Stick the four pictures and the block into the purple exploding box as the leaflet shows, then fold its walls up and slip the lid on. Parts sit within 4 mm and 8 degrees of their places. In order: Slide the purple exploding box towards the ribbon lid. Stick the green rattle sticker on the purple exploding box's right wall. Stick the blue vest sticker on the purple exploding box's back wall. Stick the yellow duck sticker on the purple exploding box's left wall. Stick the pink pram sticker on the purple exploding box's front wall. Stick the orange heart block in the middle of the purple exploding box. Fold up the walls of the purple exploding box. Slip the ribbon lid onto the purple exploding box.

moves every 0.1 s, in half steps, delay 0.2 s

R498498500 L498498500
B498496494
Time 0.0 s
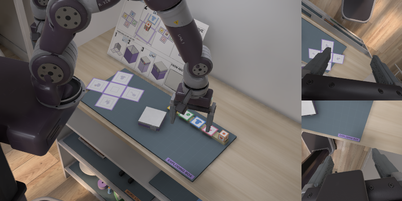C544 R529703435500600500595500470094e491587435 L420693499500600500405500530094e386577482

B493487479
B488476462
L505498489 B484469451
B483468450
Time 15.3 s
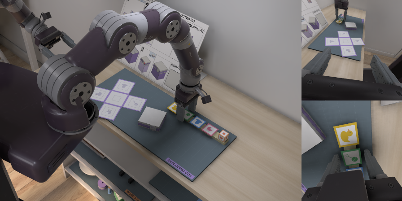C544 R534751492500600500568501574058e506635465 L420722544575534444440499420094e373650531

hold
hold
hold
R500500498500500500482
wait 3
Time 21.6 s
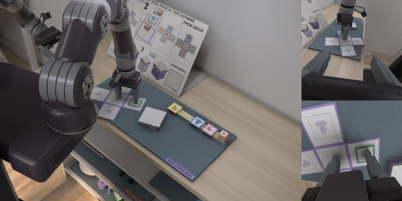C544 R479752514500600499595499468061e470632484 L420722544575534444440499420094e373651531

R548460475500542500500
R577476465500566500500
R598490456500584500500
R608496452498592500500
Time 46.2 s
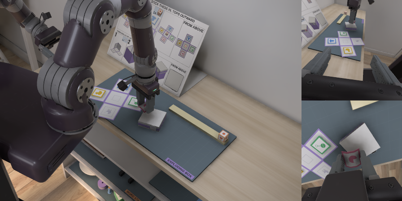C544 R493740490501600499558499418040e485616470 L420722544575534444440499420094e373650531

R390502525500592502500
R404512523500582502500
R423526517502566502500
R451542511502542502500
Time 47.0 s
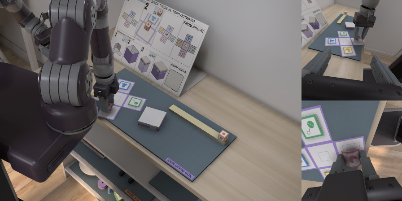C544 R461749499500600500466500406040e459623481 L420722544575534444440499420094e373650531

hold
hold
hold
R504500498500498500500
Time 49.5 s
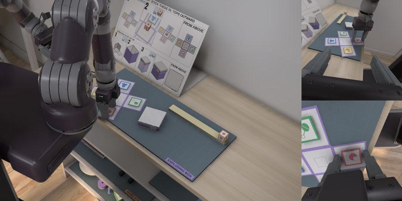C544 R462753499500600500468500405056e460628482 L420722544575534444440499420094e373650531

R516492543e509504513
R519504546e511516515
R510512523e507518509
R502514502e503516506
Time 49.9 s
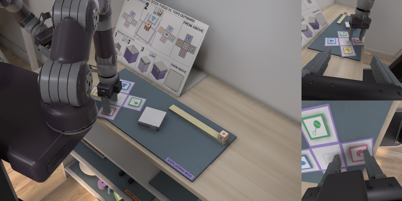C544 R464751505500600500468500405056e460627483 L420722544575534444440500420094e373650531

R500512498
R500510498
hold
hold
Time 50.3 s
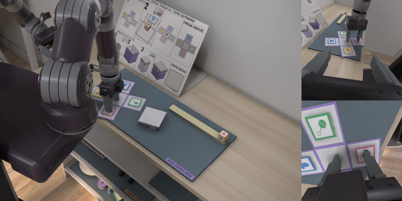C544 R464753506500600499468499405056e461630484 L420722543575534444440500420094e373650531

hold
hold
R500510496
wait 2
R500500496502500500503
R500486496
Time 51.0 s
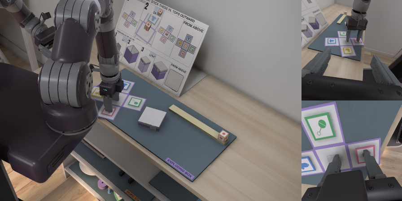C544 R464753506500600499468499405056e461630484 L420722544575534444440499420094e373651531

R500464496
R502444496502500500495
R511440491502492500500
R527446487500478500500
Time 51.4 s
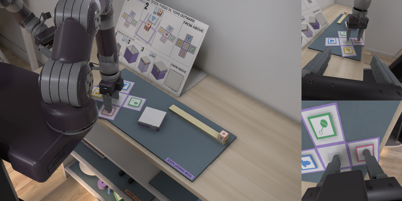C544 R464750506500600499468499405059e461626483 L420722544575534444440499420094e373650531

R554462477500458500500
R579478468500438500500
R597490461500424500500
R606494454498418500500
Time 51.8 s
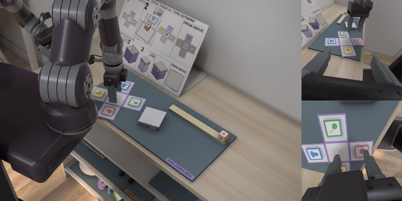C544 R470738503500600500485500401054e466616479 L420722544575534444440499420094e373650531

R612496451498416498500
R612498451500414498500
R610500453500414498500
R610500453500416498500
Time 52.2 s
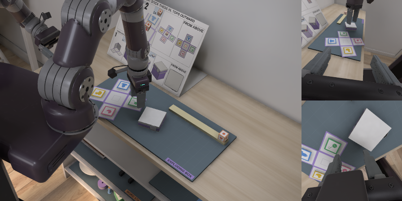C544 R492737494499600500543500410054e482614472 L420722544575534444440499420094e373650531

R612500449500416498500
R611500447500414498500
R610500449500414498500
R610500451500414496500
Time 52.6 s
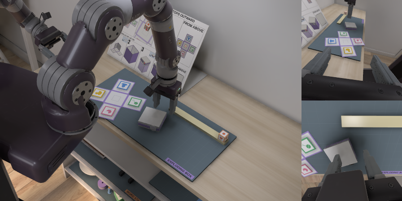C544 R516737484499600501589501454054e498616463 L420722544575534444440499420094e373650531

R608500452500414496500
R606500452498416498500
R606500454500420498500
R600504456500424498500
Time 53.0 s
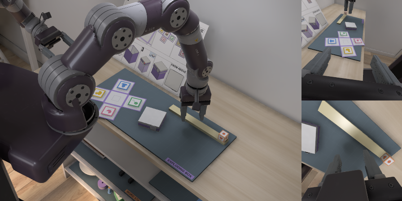C544 R540737474499600501598501518054e511620453 L420722544575534444440499420094e373650531

R579514464500438496500
R554524475500458496500
R527524487500478498500
R508518495
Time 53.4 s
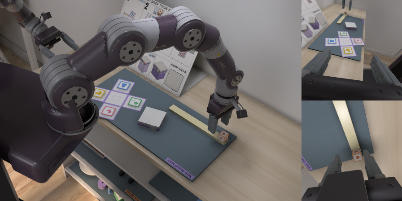C544 R560739465499600500575501567054e519629445 L421722543575534444440499420094e373650531

R500510500
hold
hold
hold
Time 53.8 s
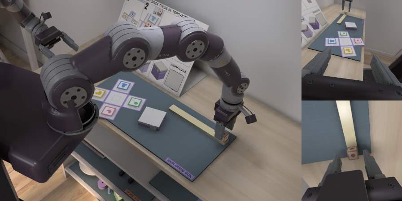C544 R564743463499600500568501573054e521634444 L421722544575534444440499420094e373650531

hold
hold
R496498498
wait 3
R500510500
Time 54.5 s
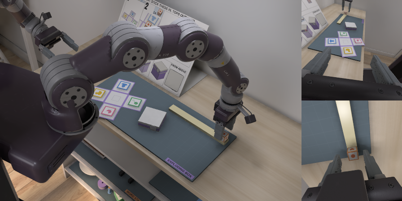C544 R564743463500600500568500573054e521634444 L421722544575534444440499420094e373650531

R500520502500498500500
R500522504
R500518502
R500510500
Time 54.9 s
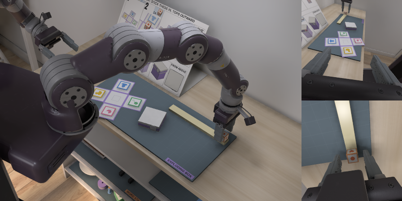C544 R564746464499600500567501574054e521637444 L421722544575534444440499420094e373650531

hold
hold
R498498498500500500460
R498498500500500500460
